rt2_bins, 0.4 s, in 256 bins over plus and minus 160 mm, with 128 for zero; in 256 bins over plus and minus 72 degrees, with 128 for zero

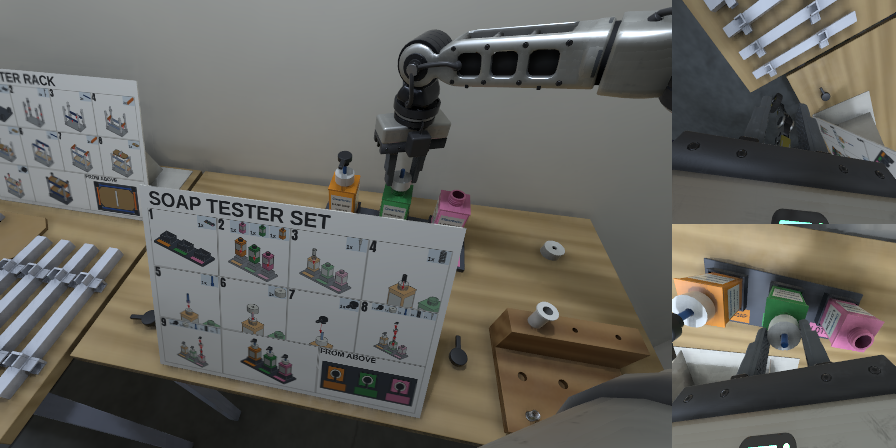R 506 -274 160, 0 0 -100, -13 -99 0, 38. L 438 381 253, 0 0 -100, 35 -94 0, 32. Base. Head -17 49. Camera 115 -23 535, 63 -20 -75, -30 -96 0

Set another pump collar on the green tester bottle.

0 128 128 126 128 128 128 192 128 128 128 128 128 128 182 128 128 128 128 128
